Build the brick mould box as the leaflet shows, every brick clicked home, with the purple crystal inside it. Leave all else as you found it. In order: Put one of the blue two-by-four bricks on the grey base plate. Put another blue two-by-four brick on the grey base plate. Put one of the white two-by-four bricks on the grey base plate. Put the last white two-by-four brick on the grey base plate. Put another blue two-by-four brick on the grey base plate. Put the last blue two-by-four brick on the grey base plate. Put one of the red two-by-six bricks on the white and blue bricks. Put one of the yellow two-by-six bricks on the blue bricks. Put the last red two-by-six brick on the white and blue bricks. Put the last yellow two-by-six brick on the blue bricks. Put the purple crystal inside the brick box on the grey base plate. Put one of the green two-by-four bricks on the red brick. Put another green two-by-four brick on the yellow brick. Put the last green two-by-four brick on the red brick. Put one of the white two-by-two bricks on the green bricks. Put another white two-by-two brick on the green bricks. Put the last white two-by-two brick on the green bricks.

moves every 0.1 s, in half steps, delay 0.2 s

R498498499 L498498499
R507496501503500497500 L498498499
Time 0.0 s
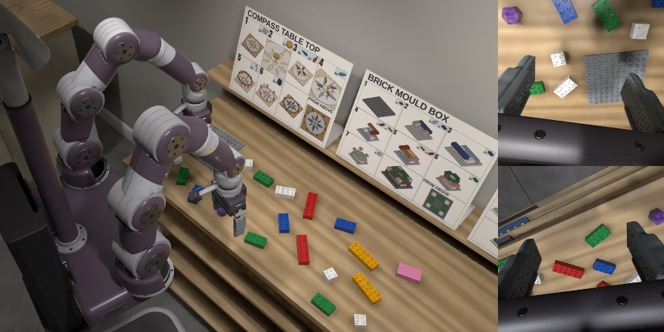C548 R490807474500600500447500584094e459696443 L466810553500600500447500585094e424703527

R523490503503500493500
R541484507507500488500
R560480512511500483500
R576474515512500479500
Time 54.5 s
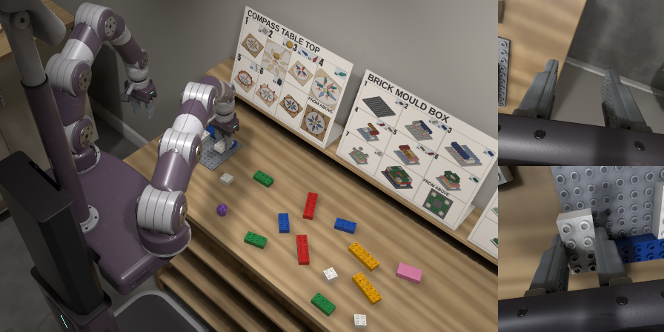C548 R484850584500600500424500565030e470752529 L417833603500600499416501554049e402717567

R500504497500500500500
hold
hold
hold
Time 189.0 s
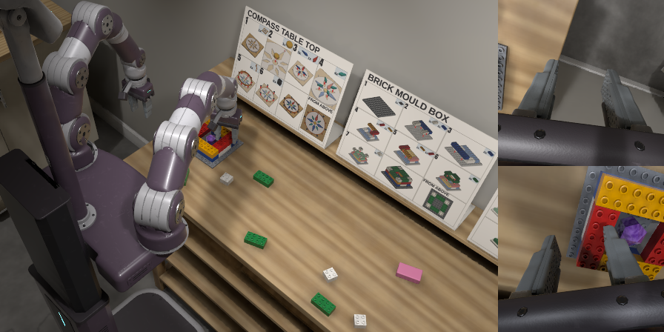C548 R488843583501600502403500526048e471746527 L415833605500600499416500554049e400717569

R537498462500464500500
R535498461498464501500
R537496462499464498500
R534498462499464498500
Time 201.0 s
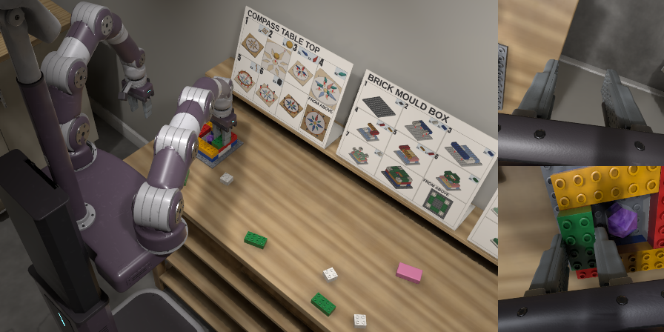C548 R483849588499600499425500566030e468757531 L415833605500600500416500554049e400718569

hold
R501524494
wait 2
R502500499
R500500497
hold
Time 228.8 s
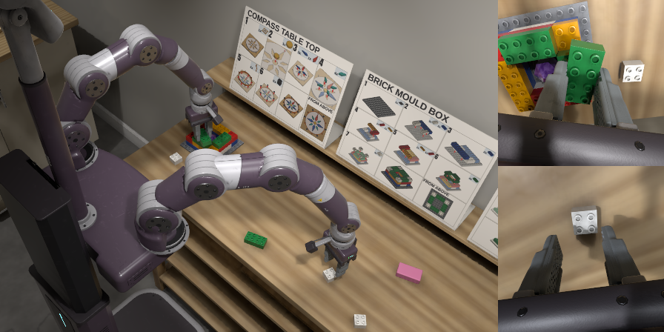C548 R565847462501600500451501587044e518738460 L469838584499600500413499451031e431728557

L547494575502464499500
L540500563502474496500
L528512547502482496500
L515520526
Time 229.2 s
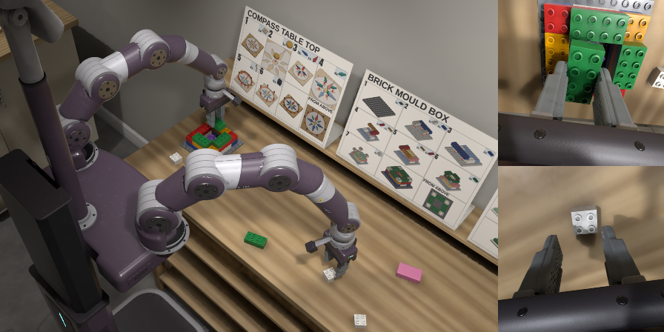C548 R565847462501600500451501587044e518738460 L479837600499600499429499429031e435737565

L506524508502498499500
L501516502
L499506498
hold
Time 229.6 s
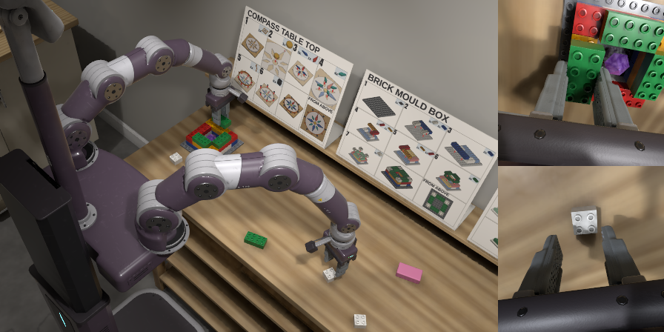C548 R565847462501600500451500587044e518738460 L482842605500600500433500426031e437745568

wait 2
L496500501
L495500504
L494502505
L495502504
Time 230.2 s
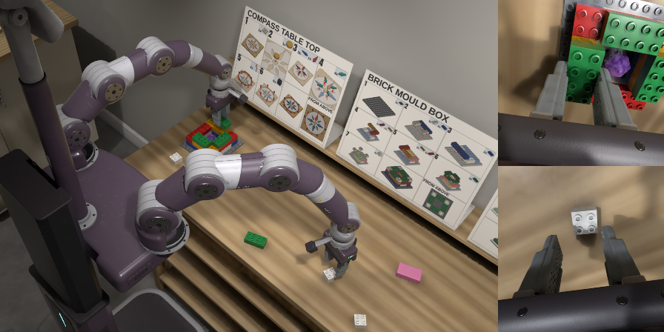C548 R565847462501600500451500587044e518738460 L482842605500600500433500426031e437745568

L497504502
L497508500
L496510498
L496510498
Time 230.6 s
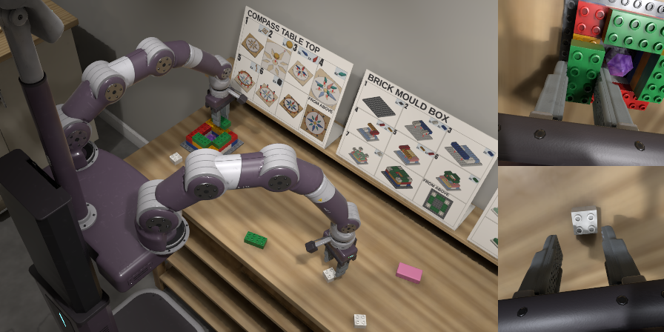C548 R565847462501600500451500587044e518738460 L482843606500600500433500426031e437746569

L497510500
L497510500500500500500
L497508500
L494504499
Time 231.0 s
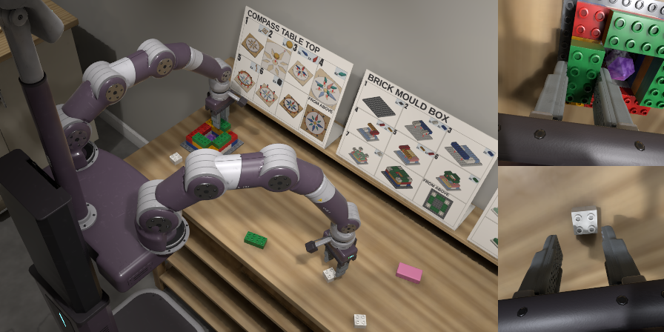C548 R565847462501600500451500587044e518738460 L482846605500600500433500426031e438748569

hold
L497500500
hold
L497498500
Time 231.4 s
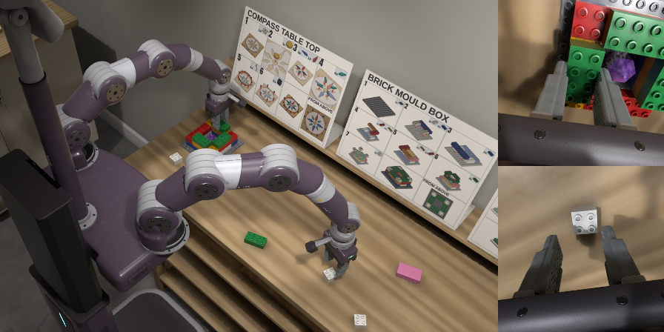C548 R565847462501600500451500587044e518738460 L481847605500600500433500426031e438749569

L497498500
hold
L500498500
hold
L498500501
L498504501
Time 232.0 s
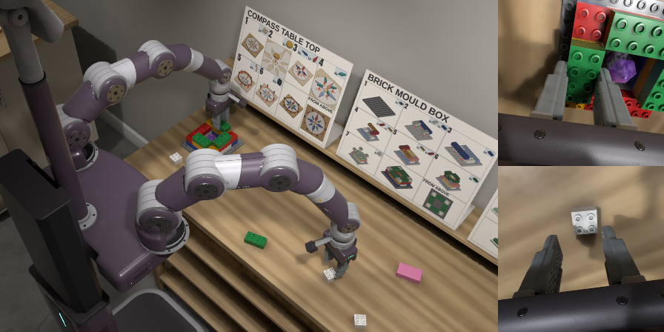C548 R565847462501600500451500587044e518738460 L482847605500600500433500426031e438749569

hold
L497502500
hold
hold
L494500499
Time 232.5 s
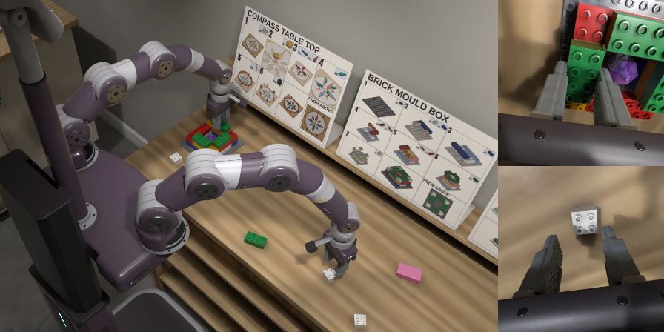C548 R565847462501600500451500587044e518738460 L482848606500600500433500426031e438750570

L494498499
hold
hold
L497500500
hold
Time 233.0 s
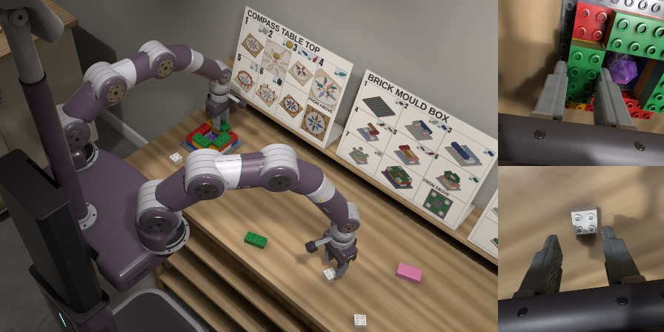C548 R565847462501600500451500587044e518738460 L482848606500600500433500426031e438750570

L497500500
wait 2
L497504500
L497508500
L497514500
L497518500
L497520500
L497522500
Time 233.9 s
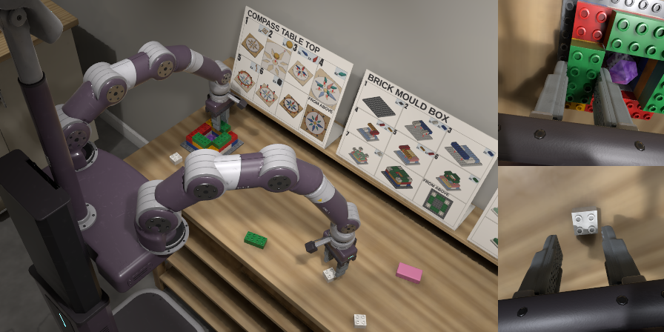C548 R565847462501600500451500587044e518739460 L482848606500600500433501426031e438750570

L497520500
L497520500
L497522500
hold
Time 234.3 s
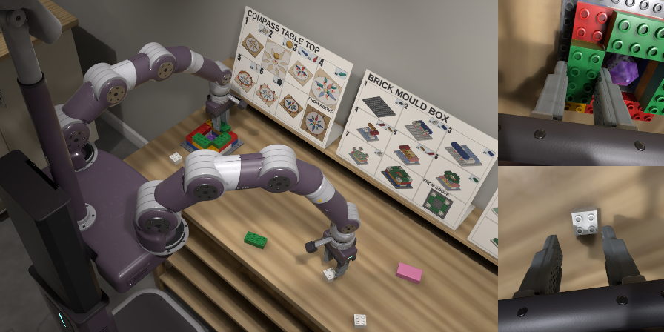C548 R565847462501600500451500587044e518739460 L482849606500600500433500426031e438751570

hold
hold
L498502501
L496502501
hold
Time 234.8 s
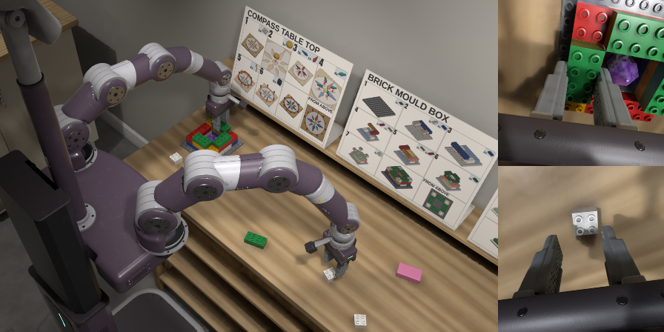C548 R565847462501600500451500587044e518739460 L482849606500600500433500426031e438751570

hold
hold
hold
L497498500
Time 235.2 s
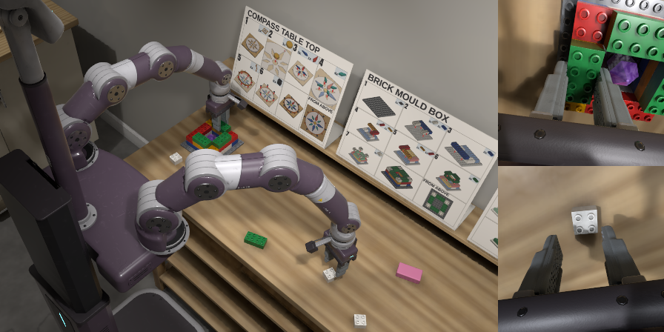C548 R565847462501600500451500587044e518739460 L482849606500600500433500426031e438751570

hold
hold
hold
L497498500500500500514
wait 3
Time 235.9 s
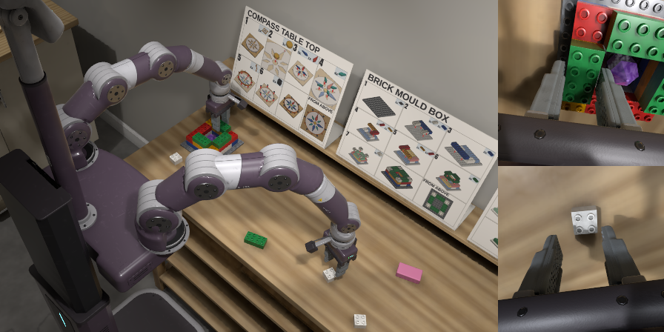C548 R565847462501600500451500587044e518738460 L482849606500600500433500426045e438750570

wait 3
L497494500
L496486498
L496474498
L496464495
L501460484500506500500
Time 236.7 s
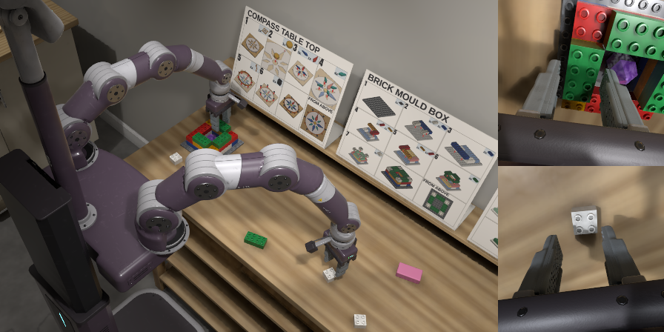C548 R565847462501600500451500587044e518738460 L482848606500600500433500426045e438749569

L503466468500516500500
L505480456498528501500
L507492450498534501500
L509498446500536500500
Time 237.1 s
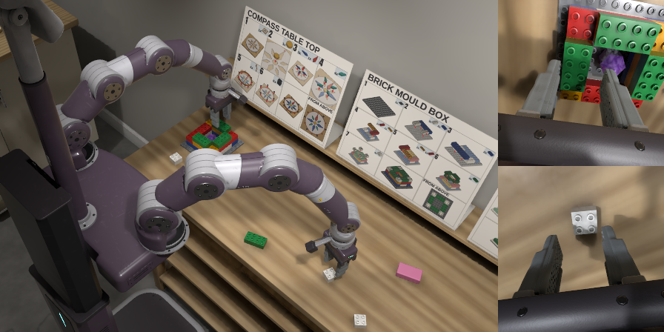C548 R565847462500600500451500587044e518738460 L482840602500600501429501429045e437743566

L507498447500538500500
L506500448498538501500
L507498450497538500500
L507500450499538498500
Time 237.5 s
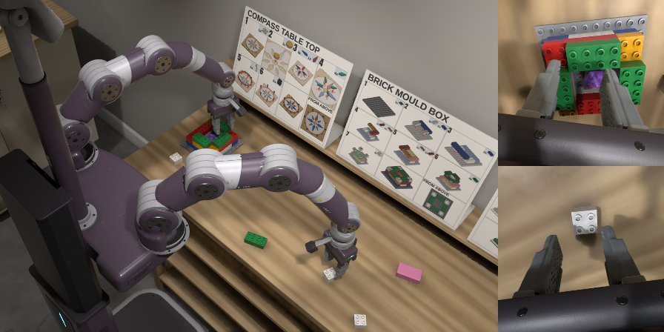C548 R565847462500600500451500587044e518738460 L485840591500600501413500451045e439739560

L507500447500538500500
L507500447500538500500
L507498447500538500500
L506498448498538501500
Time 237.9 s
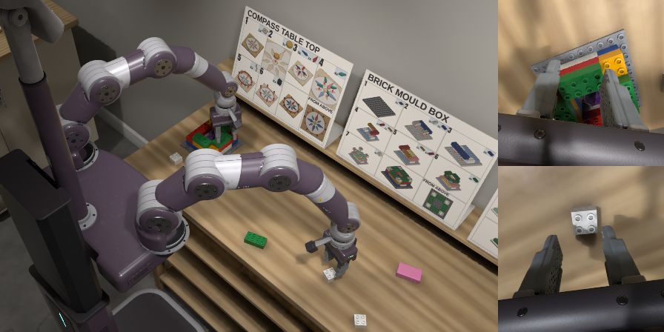C548 R565847462501600500451501587044e518738460 L487840580500600500403500477045e441737555

L509500448497536500500
L509500448499536498500
L509500448500538500500
L507500447500538500500
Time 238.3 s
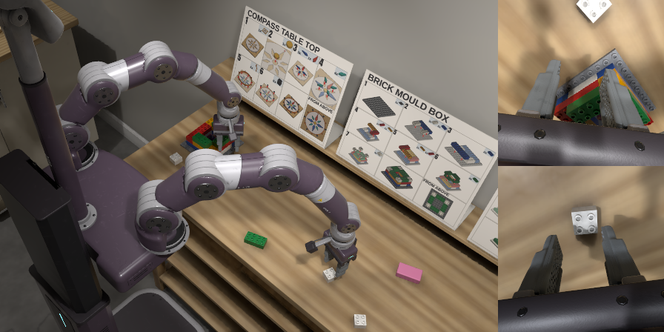C548 R565847462501600500451500587044e518738460 L489840569500600500400500506045e442735548

L507500447498538501500
L507498447497538500500
L509498448499538498500
L509500448500536500500
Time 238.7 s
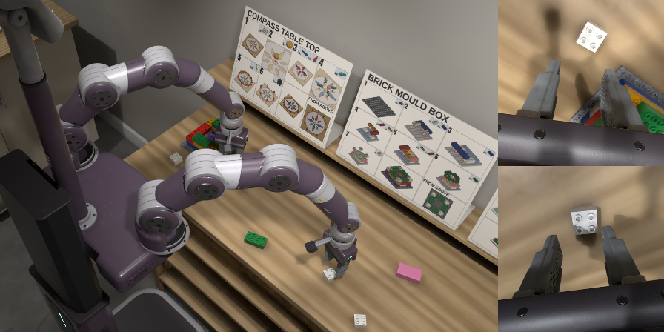C548 R565847462501600500451500587044e518738460 L492840557500600500406500534045e444734542

L511500449500536500500
L513500448499538498500
L513498448499538498500
L511498449500538500500
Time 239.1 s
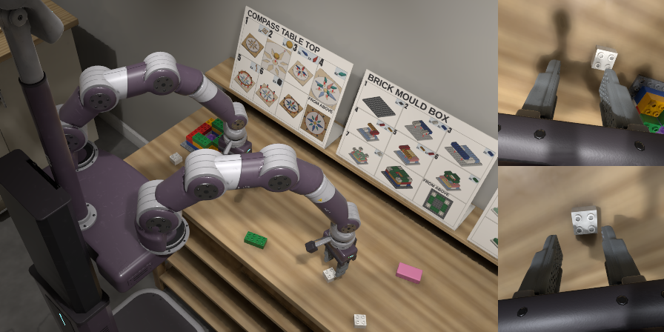C548 R565847462501600500451501587044e518738460 L495841546500600500419500558045e446734536

L511496449500538500500
L511496449498538501500
L513498448497538500500
L513498448499538498500
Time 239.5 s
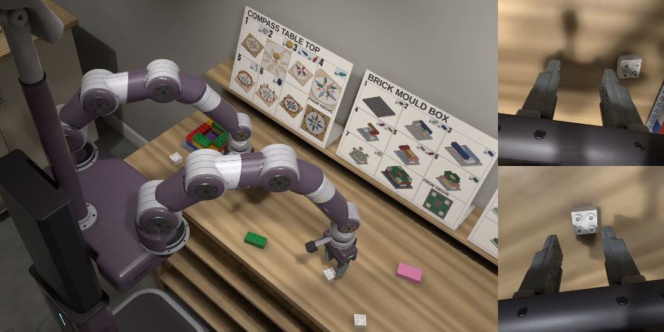C548 R565847462501600500451501587044e518738460 L498840535500600501439500579045e448735529

L509500448500536500500
L509498448500536500500
L511498449499538498500
L511498449499538498500
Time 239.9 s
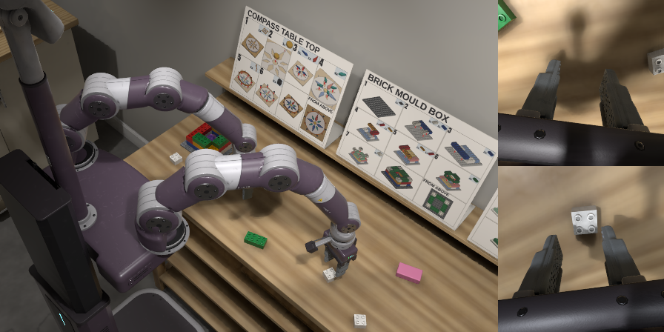C548 R565847462501600500451501587044e518738460 L501840524499600500463500593045e449737523

L513498448500538500500
L513496448500538500500
L514496449499538498500
L514498449499538498500
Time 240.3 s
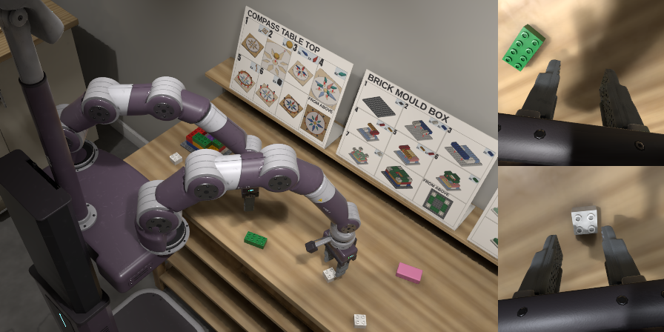C548 R565847462501600500451501587044e518738460 L505840513500600500491500600045e451739517

L511502449500538500500
L511504449499536498500
L511510452499536498500
L508522464499530498500
